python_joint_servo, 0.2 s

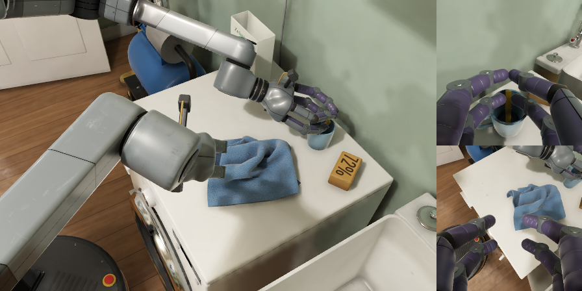R joints 92 29 -91 108 107 -56 64, 543 172 255, -11 58 -81, 98 18 0, 40, tips 22 -30 176, 22 29 176, -22 29 176, -22 -29 176. L joints 16 64 -26 85 -163 15 -39, 796 501 101, 94 8 -33, 9 -100 0, 0, tips 22 7 175, 22 -10 175, -22 -14 176, -22 12 176. Torso joints 718. Camera 718 -263 861, -17 61 -77, 96 27 0
right.servo_j([1.612, 0.510, -1.591, 1.888, 1.866, -0.980, 1.116])
right.gripper.move(0.040)
right.move_thumb(0.022, -0.030, 0.176)
right.move_index(0.022, 0.029, 0.176)
right.move_middle(-0.022, 0.029, 0.176)
right.move_ring(-0.022, -0.029, 0.176)
left.servo_j([0.284, 1.108, -0.458, 1.476, -2.839, 0.254, -0.682])
left.gripper.move(0.000)
left.move_thumb(0.022, 0.007, 0.175)
left.move_index(0.022, -0.010, 0.175)
left.move_middle(-0.022, -0.014, 0.176)
left.move_ring(-0.022, 0.012, 0.176)
torso.move(0.718)

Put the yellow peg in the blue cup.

left.gripper.move(0.020)
left.move_thumb(0.022, 0.021, 0.176)
left.move_index(0.022, -0.021, 0.176)
left.move_middle(-0.022, -0.019, 0.176)
left.move_ring(-0.022, 0.019, 0.176)
